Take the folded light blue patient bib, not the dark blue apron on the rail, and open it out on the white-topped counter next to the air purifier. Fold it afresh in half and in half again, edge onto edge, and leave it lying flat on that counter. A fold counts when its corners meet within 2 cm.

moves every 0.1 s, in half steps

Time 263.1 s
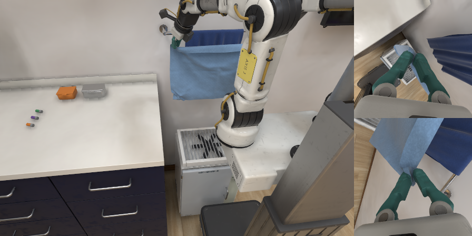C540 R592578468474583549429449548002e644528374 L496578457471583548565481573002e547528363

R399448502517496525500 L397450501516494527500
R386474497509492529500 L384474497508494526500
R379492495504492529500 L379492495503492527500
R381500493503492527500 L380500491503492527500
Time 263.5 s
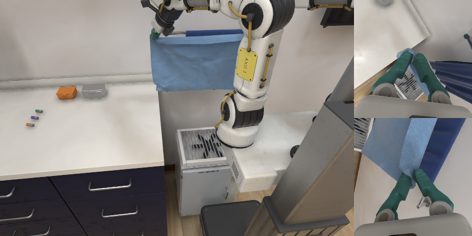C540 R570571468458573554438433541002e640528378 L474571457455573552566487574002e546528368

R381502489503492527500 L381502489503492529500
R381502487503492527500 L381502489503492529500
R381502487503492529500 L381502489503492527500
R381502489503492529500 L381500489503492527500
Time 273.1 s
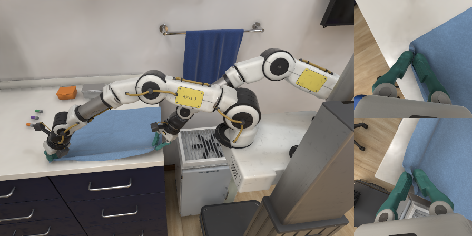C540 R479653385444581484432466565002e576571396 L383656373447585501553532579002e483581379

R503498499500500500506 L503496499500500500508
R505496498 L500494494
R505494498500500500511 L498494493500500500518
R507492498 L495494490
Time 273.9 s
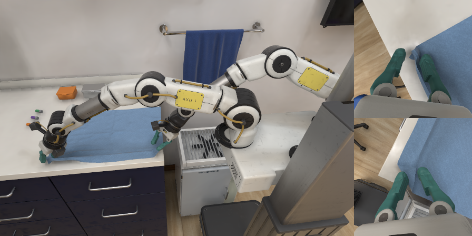C540 R480650384444581484432466565016e577568396 L381652371447585501553532578024e483580376

R479460518499500502496 L518454521500500500488
R467466526 L525460532
R461470531 L524464534
R474482520500500500500 L519478524
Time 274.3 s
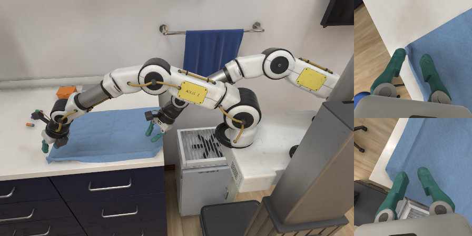C540 R473643389444581483432466565015e576572397 L385644377447585501553532578022e486571379

hold
hold
R503498499
hold
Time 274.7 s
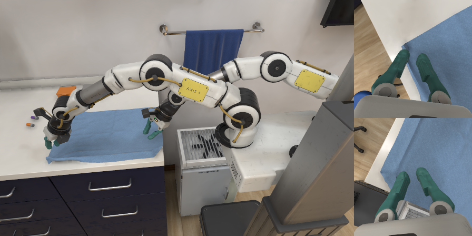C540 R472642390444581484432466565012e575573397 L386643378447585501553532578012e487569380

hold
hold
hold
R503506497493508495503 L499504496510490501503
R501514496484518492497 L494510492520480503504
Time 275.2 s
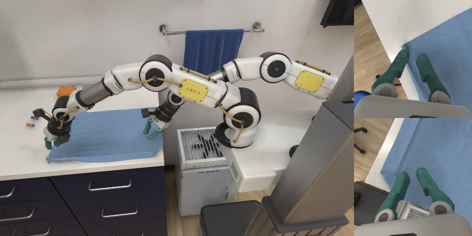C540 R472643390445581483434469569012e575574397 L385644378447585502549529582012e487570380

R500520494478522490500 L491516488525474502500
R499518496478522490493 L492516487525474502506
R501520496479522488500 L494516487526474503500
R501518496478522490495 L493514489526474503500
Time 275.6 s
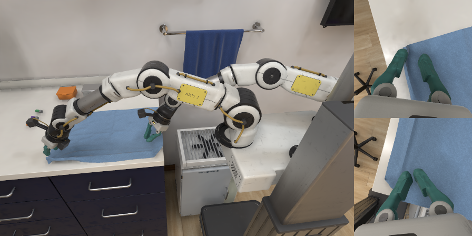C540 R471648389448583479444486582000e573579396 L383648375444583507533514594018e485573376

R500518494480522491500 L491514488525474502500
R502518494482520491500 L493514489523478502500
R501512496487514493500 L498508493516486502500e494518498
Le496514516
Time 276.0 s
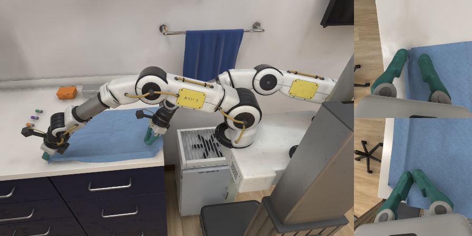C540 R470651388450583476454498589000e572584396 L382651373443581511520501598018e484576374

R504498499 Le499514527
Le498516529
R504506499 L503506499500498500503
R503526499498502499500 L499524497502496501503e493532508
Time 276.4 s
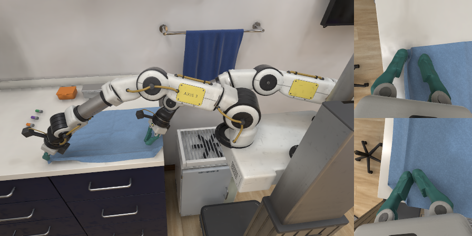C540 R471652388450583476454498589000e572584396 L382652374443581511519501598018e484578379

R503538499496504499500 L499536496502496501503e492538504
R503532499 L501530498502498501503e494532504
R503514499 L504514499e497518503
L506506500
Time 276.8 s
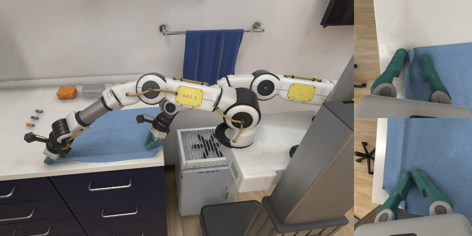C540 R470657388450583475456500590000e571589396 L381656373442581511518500598021e483583380

R504506499
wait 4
R503502499 L503504499
R505498498 L503502499500500500504
R514496490 L503502497
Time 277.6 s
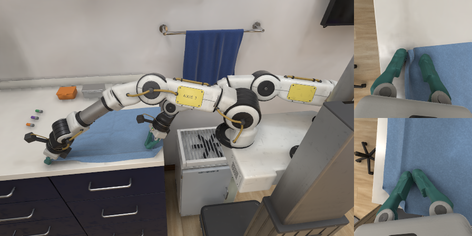C540 R471657388450583475456500590000e571589395 L381656373442581511518500598021e483583380

R524496481 L502502494500500500509
R530496477 L503502492
R532498477 L503502492
R522498485
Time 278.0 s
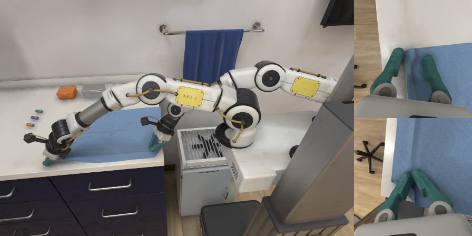C540 R476657384450583476456500590000e573580396 L381656372442580511518500598030e483583380

Le497504486
R506498496 L503502497501500498506
R515498488 L502502494
R524498481 L502502494e497508486
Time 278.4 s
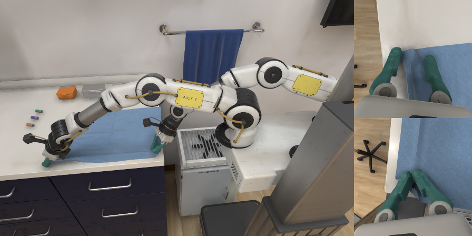C540 R478656382450583476456500590000e574577396 L381656372442581511518499598036e483582378

R518498485 L502502494e497504478
L504504495500500500500e496502471
R503500499 L503504497e498502470
Le498504470
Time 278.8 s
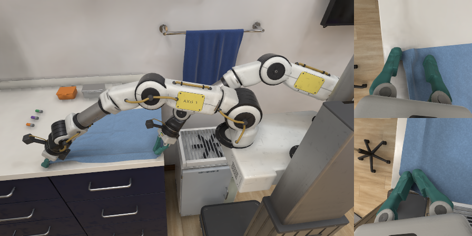C540 R480656380450583476456500590000e575575396 L381656371442581511518500598036e483581373

Le498506470
R508498494 L503502497500500500505
R521500484 L502502494
R523498483
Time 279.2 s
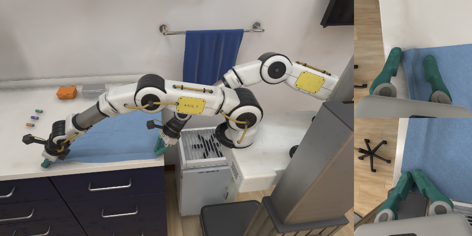C540 R481656379450583476456500590000e575573396 L381656371442580511518500598039e483581370

Re505496510
Re501510520 L503502499
R502500501e500514523 L503502499501500498505
R509498493e503504516
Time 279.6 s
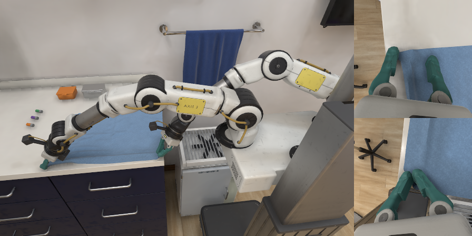C540 R483656378450583476456500590000e576573399 L381656371442581511518500598046e483581369

R521500484e506492508 L501502496
R522500485e505490504 Le498510487
R512498490 L503502497
L503502497500500500500e499508478
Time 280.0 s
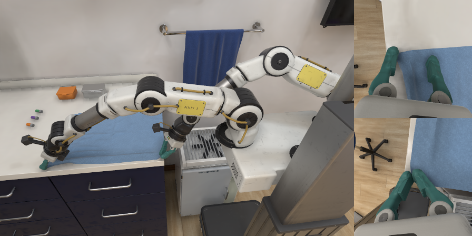C540 R486656375450583476456500590000e577571401 L381656370442581511518500598046e483581368

R503498499 L503500499500500500503e497510478
R505486498 L503488499e502500484
R508472496 L504470501500500500492e505486491
R498460512 L509448510
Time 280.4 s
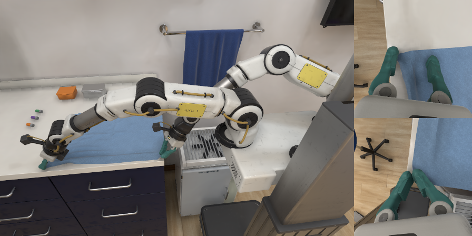C540 R486654375450583476456500590000e578569400 L381654370442581511518500598049e483580365

R486456533 L515438518500500500482
R472454549 L518436528
R468460552 L519444530
R478472539 L514462520
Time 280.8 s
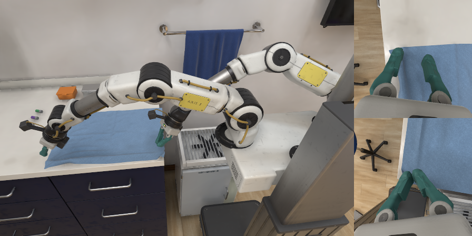C540 R482646383450583476456500590000e579569403 L383642375442581511518500598031e486569367

hold
hold
R503498499
hold
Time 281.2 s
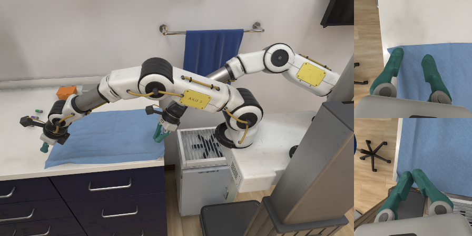C540 R480644385450583475456500590000e579570404 L384641375442581511518500598031e487568367

hold
hold
L504496501
hold
hold
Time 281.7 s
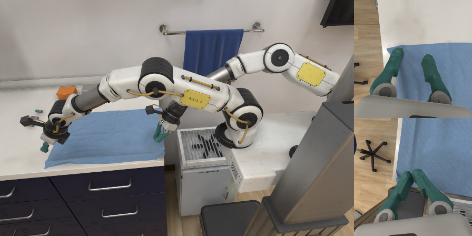C540 R480644385450583475456500590000e579570404 L384640376442581511518500598031e487568367

hold
R501500539504504499510 L497504537497500501500
R499500574507508498520 L493508572494500504500
R497500597510512497500 L491512595492500506500
R497500597510512495530 L491510595492498506500
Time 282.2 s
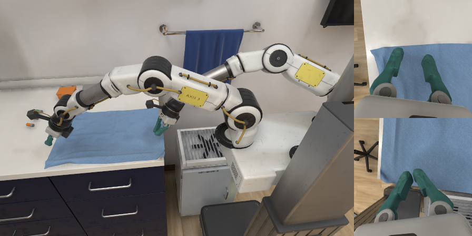C540 R480644397450585481460497592009e579571406 L383642387441580508518503598031e486570376

R498500593510512495500 L490510592492498504500
R499500585510512497500 L491508584494500504500
R499500555 L497506556496500505500
hold
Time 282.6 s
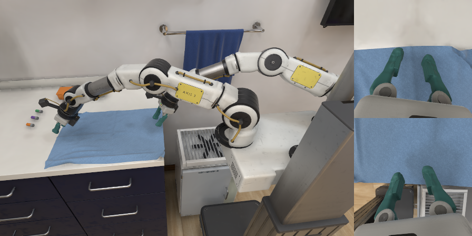C540 R479645414451587490466492594030e579575408 L380645404439579504517508598031e486577388

hold
L502494494500500500500
hold
L503498499
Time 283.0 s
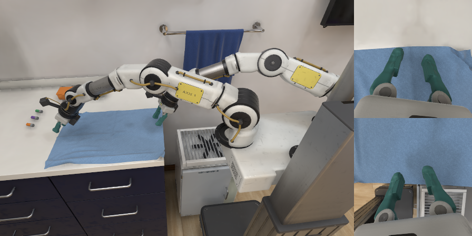C540 R479645414451587490467492594030e579575408 L380644404438579504517508598031e486577388

hold
hold
hold
R504498495 L504496495
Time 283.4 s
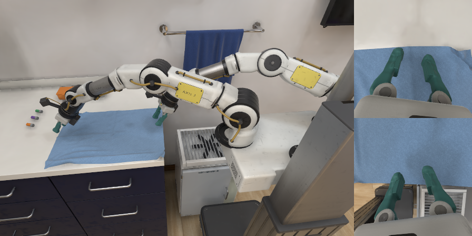C540 R479645414451587490467492594030e579575408 L380645404438579504517508598031e486577388

hold
L504496495
hold
hold
hold
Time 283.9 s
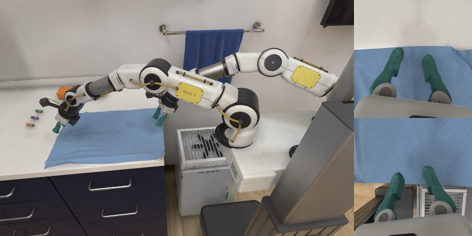C540 R479645413451587490467492594030e579575408 L380645403438579504517508598031e486577388

R503512499499510497500 L501512498504488499500
R503526499495520496500 L501526496508476496500
R503536499493524495500 L500536494508470494500
R503534499493522495503 L500534494508472494500
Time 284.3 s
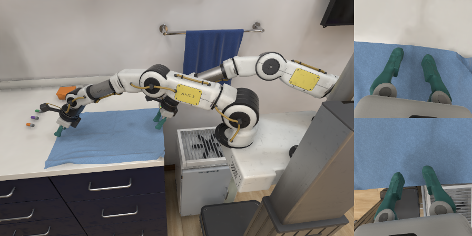C540 R478650414452588493478496598030e577577407 L380650403441580498502503600031e485582390

R504532499495520496503 L502534494508474496500
R505528498494518498503 L503528497506478496500
R505522498496512499503 L504522499503486497500
R504516499 L505514498502494501500
